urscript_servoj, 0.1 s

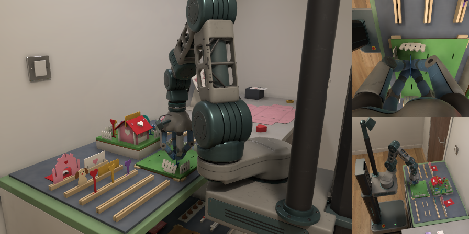R joints -64 98 7 132 0 42 11, 366 -11 71, 0 0 -100, 70 -71 0, 3, tips 0 -10 156, 12 0 157, 0 12 156, -10 0 157. Torso joints 595. Base. Camera -152 761 470, 54 -80 -27, -83 -56 0
servoj([-1.1111, 1.7132, 0.1139, 2.3034, 0.0005, 0.7249, 0.1923])
rq_move(250)
set_thumb([0.000, -0.010, 0.156])
set_index([0.012, 0.000, 0.157])
set_middle([0.000, 0.012, 0.156])
set_ring([-0.010, 0.000, 0.157])
set_torso([0.595])
set_base([0.000, 0.000, 0.0000])

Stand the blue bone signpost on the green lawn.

servoj([-1.1097, 1.7111, 0.1274, 2.3095, 0.0010, 0.7050, 0.1925])
rq_move(255)
set_thumb([0.000, 0.004, 0.147])
set_index([-0.005, 0.000, 0.147])
set_middle([-0.001, -0.007, 0.145])
set_ring([0.008, 0.000, 0.146])
set_base([0.000, 0.000, -0.0001])
